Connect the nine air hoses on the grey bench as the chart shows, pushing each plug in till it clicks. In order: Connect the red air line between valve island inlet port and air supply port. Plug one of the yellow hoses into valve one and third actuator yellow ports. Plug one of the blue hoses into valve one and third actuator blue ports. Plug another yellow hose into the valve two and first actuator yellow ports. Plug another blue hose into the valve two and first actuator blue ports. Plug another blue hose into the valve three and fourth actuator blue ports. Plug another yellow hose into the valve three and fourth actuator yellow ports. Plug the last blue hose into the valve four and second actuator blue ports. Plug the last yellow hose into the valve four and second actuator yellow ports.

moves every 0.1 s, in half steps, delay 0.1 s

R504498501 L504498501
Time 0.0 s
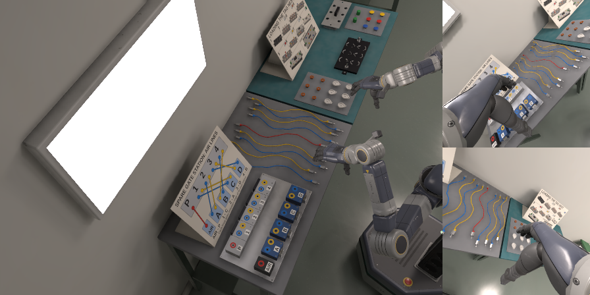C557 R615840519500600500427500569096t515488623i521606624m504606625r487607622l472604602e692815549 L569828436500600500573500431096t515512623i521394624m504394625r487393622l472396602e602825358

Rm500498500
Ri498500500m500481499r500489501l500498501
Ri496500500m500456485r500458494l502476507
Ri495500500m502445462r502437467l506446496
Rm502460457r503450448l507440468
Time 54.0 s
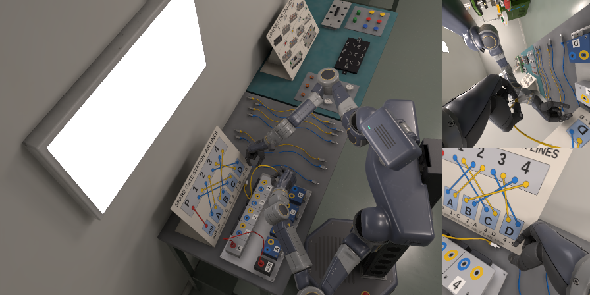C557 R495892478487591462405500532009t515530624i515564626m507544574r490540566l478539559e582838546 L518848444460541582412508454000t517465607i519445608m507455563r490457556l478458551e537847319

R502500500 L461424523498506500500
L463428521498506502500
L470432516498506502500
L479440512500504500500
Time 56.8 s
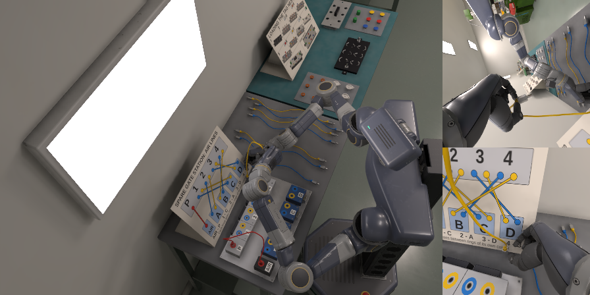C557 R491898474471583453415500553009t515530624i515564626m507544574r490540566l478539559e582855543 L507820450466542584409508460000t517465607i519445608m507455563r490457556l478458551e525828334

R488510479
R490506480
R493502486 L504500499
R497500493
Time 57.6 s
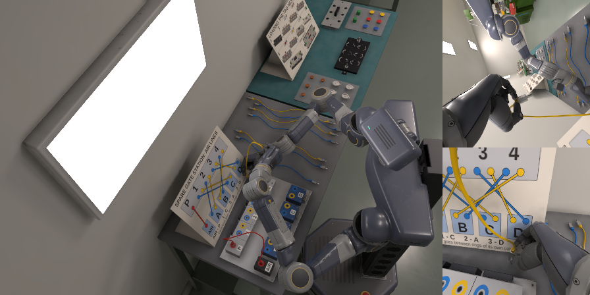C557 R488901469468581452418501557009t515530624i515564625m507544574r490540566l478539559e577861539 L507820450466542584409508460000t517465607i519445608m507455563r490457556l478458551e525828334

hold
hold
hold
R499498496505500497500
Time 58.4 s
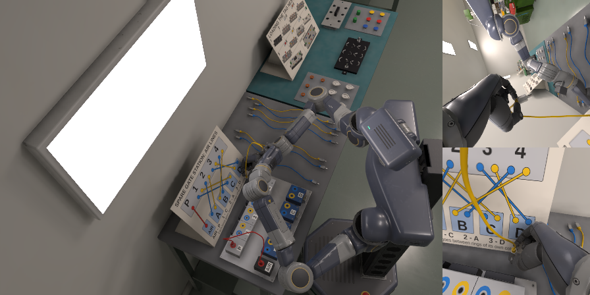C557 R487901468473586456418503557009t515530624i515563625m507544574r490540566l478539559e572858538 L507820450466542584409508460000t517465607i519445608m507455563r490457556l478458551e525828334

R500498498502500498500
hold
hold
hold
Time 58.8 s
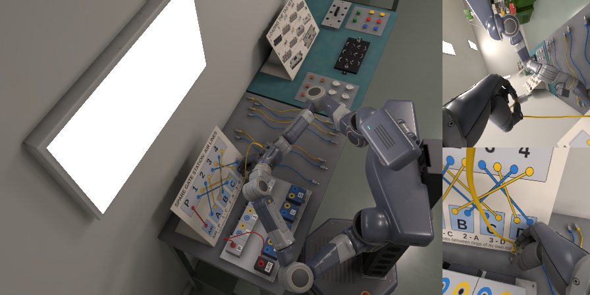C557 R487900468474587458418503557009t515530624i515564625m507544574r490540566l478539559e570856537 L507820450466542584409508460000t517465607i519445608m507455563r490457556l478458551e525828334

hold
Rt500504500i500496500
hold
Rt500504500i500495500
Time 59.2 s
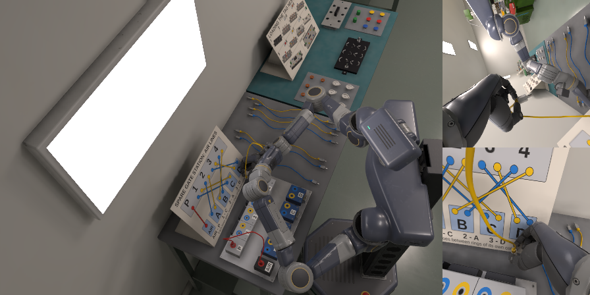C557 R487900468474587458418503557006t515532624i515562626m507544574r490540566l478539559e570856537 L507820450466542584409508460000t517465607i519445608m507455563r490457556l478458551e525828334

Rt500504500i501495500
Rt500504500i501495500
Rt500501499i500497499
Rt501505498i501494497m500499499r500500499l501500499
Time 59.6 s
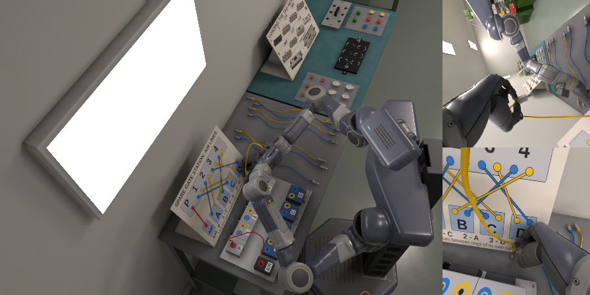C557 R487900468474587458418503557002t515535625i516558626m507544574r490540566l478539559e570856537 L507820450466542584409508460000t517465607i519445608m507455563r490457556l478458551e525828334

Rt501507497i501493497m500500497r500500497l501500497
Rt501506499i501495499
Rm500500497r500500497l500500497
Rt500505499m500500497r500500497
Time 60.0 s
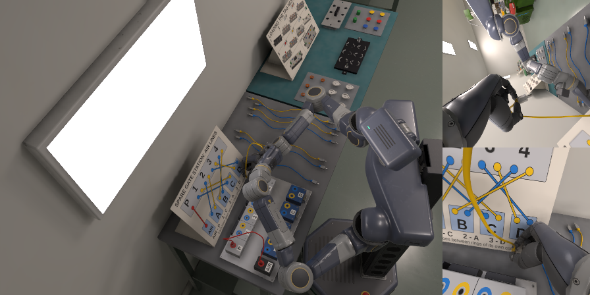C557 R487900468474587458418503557000t515535624i516557625m507544571r490540563l479539557e570856537 L507820450466542584409508460000t517465607i519445608m507455563r490457556l478458551e525828334

Rm500500497l500501498
R502496500
R502494500m500500498r500501498l500501499 L502502498
R502488498e494486501 L507510495
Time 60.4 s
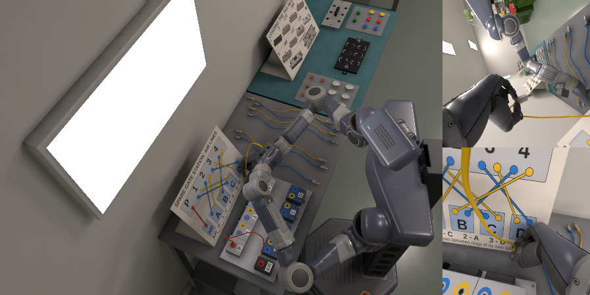C557 R487900468474587458418503557000t515535624i516557626m507544568r490540561l479540554e570856537 L507820450466542584409508460000t517465607i519445608m507455563r490457556l478458551e525828334

R503480496 L512520490502498502500
R503466495500496500500 L517532485504496503500
R506448489500490500500 L524546482504496503500
R506432483498486500500e495460507 L528556481503496505500
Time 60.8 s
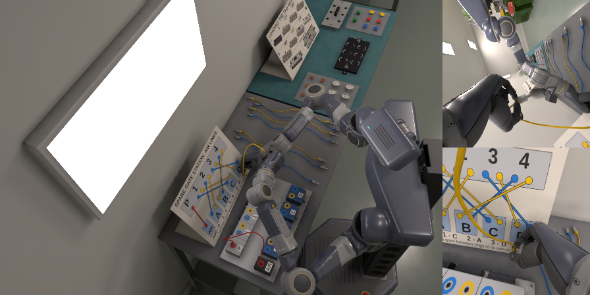C557 R487895467475587457417504555000t515535624i516557626m507544567r490541559l478540554e569853538 L509826448464540584409507458000t517465607i519445608m507455563r490457556l478458551e527832331

R505420476496480499500e491450504 L531562480505494505500
R497422467498474500500e484454499 L529564477505494505500
R485434454498470502500t502506498m500500499r500501499l500500499e474468489 L529562475505494503500
R472454437498470502500t501505498e460478478 L529562475505496503500
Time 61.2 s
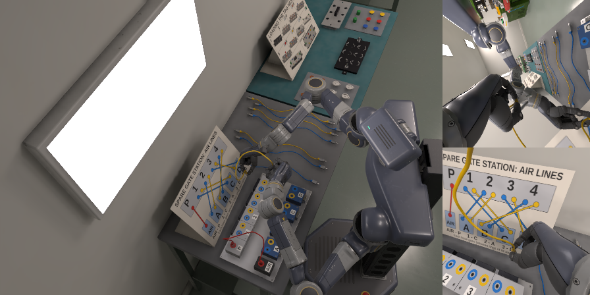C557 R487879461483586452409504541000t515535624i516557626m507544567r490541559l478540554e567844539 L515840444459536584411505455000t517465607i519445608m507455563r490457556l478458551e533842323

R465478420498470502500e444490462 L530564473505496505500
R468494406496468501500t501505499e438504451 L528564473505496505500
R476504395496468499500i501494498e438508445 L528562473505496503500
R487508391496468499500t501507498i501493497m500500499l501501500e441510439 L527560475505498503500
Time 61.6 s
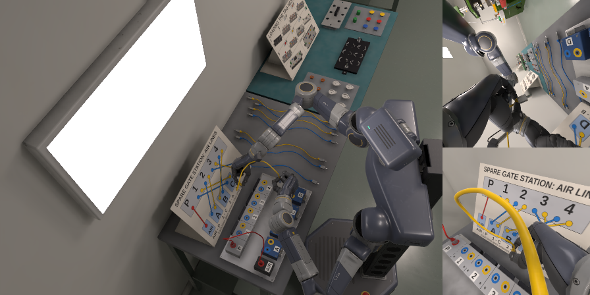C557 R480875443495585448402505518000t515535624i516557626m507544566r490542558l478540553e556841531 L521854438455531584413505452000t517465607i519445608m507455563r490457556l478458551e544854315

R497508391496470497500t501509497i501492497m500500498r499501499l501501499e446510436 L527560475505498503500
R502510396496472497500t501510497i501491497m500501498r499501498e451508437 L525560478504498503500
R505516405496474497500t501511496i501490496m500501498l500501498e459516439 L522560480504498503500
R503518425496480499500t501512496i502488496e470520447 L519554486502498502500t501491496i501508496
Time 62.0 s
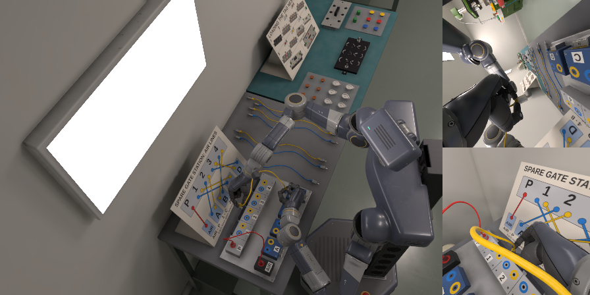C557 R480877419509584446400507495000t516536624i516557625m507545564r490543557l479541552e544842517 L526867433453526584413505450000t517465607i519445608m507455563r490457556l478458551e557868312

R500522449496486499500t501510497i501490497e481514464 L516546491502498502500t501492496i501507496
R499520473498492500500t502511497i502489496e490516478 L509536496t501490495i501508495
R502514492t501507498i501493497e498512491 L504522499t501491496i501507496
R502510500t501504499i501495498l500499501 L502510500t501492496i501506497
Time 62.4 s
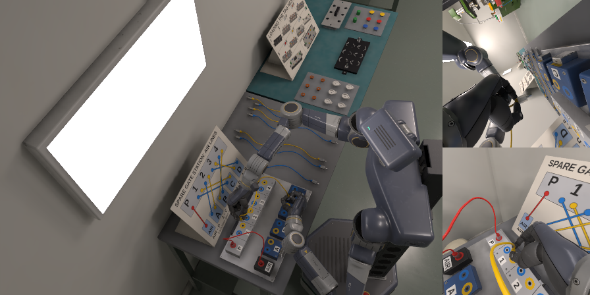C557 R480881409515583446401508486000t515536624i516557626m507545563r490543556l478542551e539846509 L528875431452523584414505449000t517465607i519445608m507455563r490457556l478458551e567875311

Rm500499501r500500501
Rm500499502
Rr500499502l501500501
hold
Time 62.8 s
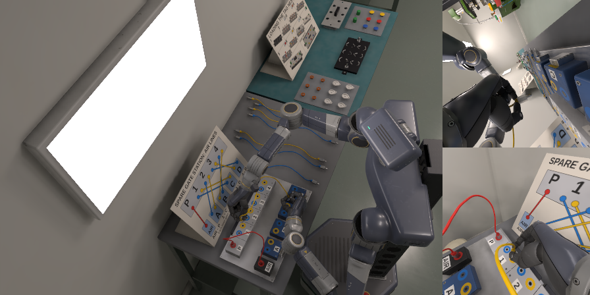C557 R479883409515583446401508486000t516535624i516557625m507544565r490543557l478541552e539846508 L528877431452524584414505449000t517465607i519445608m507455563r490457556l478458551e568876311

hold
R504498503 L504500503
R503498505 L503500505
hold
hold
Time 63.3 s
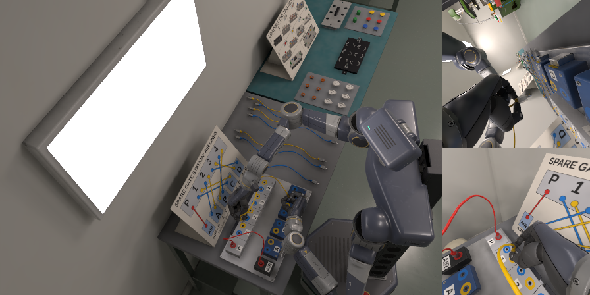C557 R480882410515583446401508486000t516535624i516557625m507544565r490542559l478541553e539846509 L528877431452524584414505449000t517465607i519445608m507455563r490457556l478458551e568875312

hold
hold
R504504501495500503500 L502508500
R506508501488500508500 L502520500
R505516503484500509500 L500532502498500500500
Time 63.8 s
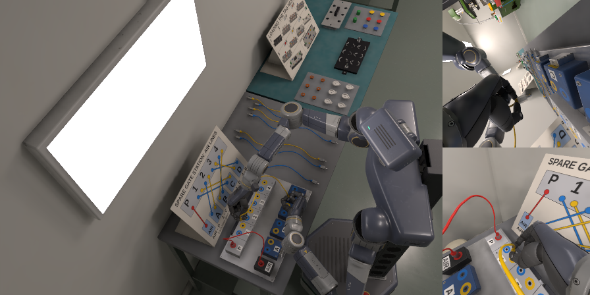C557 R480883409514582445401507485000t516535624i516557625m507544565r490542559l478541553e540847509 L528878431452524584414505449000t517465607i519445608m507455563r490457556l478458551e568876312

R505520503484500509500 L502540502
R506520501489500506500 L502538502
R504516501495500503500 L502532500
R502508500 L502520498
